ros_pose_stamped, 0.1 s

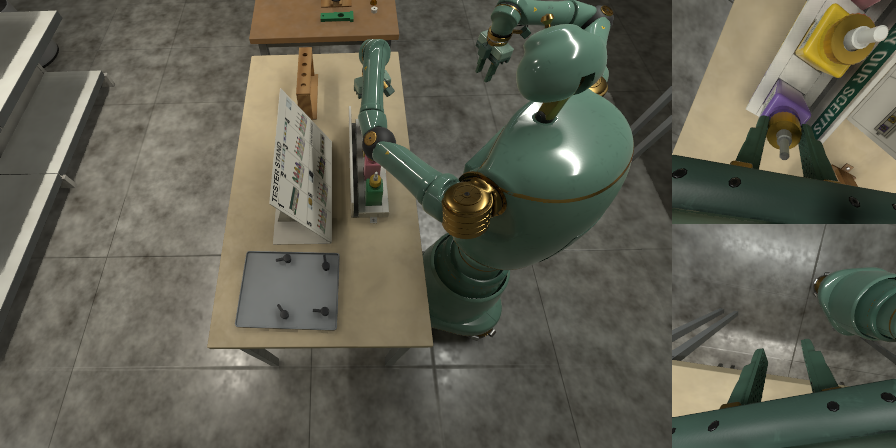R 361 -314 223, 0 0 -100, -94 35 0, 40. L 577 -5 147, 0 0 -100, 42 91 0, 34. Base. Camera -18 704 1071, 34 -30 -89, -70 -71 -3
right_pose: {position: {x: 0.3610, y: -0.3141, z: 0.2225}, orientation: {x: 0.570, y: -0.822, z: -0.002, w: 0.001}}
right_gripper: {position: 0.0397}
left_pose: {position: {x: 0.5772, y: -0.0050, z: 0.1470}, orientation: {x: -0.214, y: -0.977, z: 0.000, w: 0.000}}
left_gripper: {position: 0.0343}
base: {forward: 0.0000, left: 0.0000, turn_left: 0.000}

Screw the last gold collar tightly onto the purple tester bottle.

right_pose: {position: {x: 0.3609, y: -0.3139, z: 0.2226}, orientation: {x: 0.570, y: -0.822, z: -0.001, w: 0.001}}
left_pose: {position: {x: 0.5777, y: -0.0052, z: 0.1475}, orientation: {x: -0.214, y: -0.977, z: -0.001, w: 0.001}}
left_gripper: {position: 0.0493}
base: {forward: 0.0000, left: 0.0001, turn_left: 0.000}
